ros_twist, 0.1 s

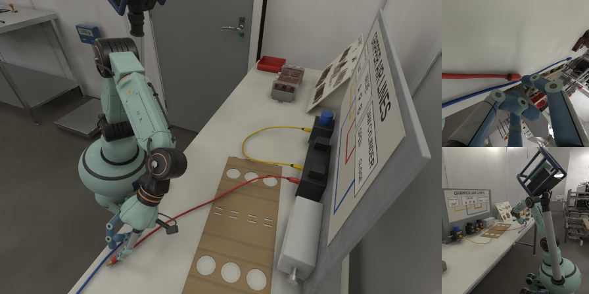R 348 -398 35, -27 -62 -74, -28 -68 67, 31, tips 0 28 102, 18 10 147, -18 10 147. Base. Camera 678 -542 618, -29 68 -67, 92 40 1

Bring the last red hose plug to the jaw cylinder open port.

twist: {linear: {x: -0.010, y: -0.023, z: -0.061}, angular: {x: 0.00, y: 0.00, z: -0.09}}
gripper: {position: 0.030}
thumb: {thumb_x: 0.000, thumb_y: 0.000, thumb_z: 0.000}
index: {index_x: 0.000, index_y: 0.000, index_z: 0.000}
middle: {middle_x: 0.000, middle_y: 0.000, middle_z: 0.000}
cmd_vel: {linear: {x: 0.000, y: 0.000}, angular: {z: 0.00}}
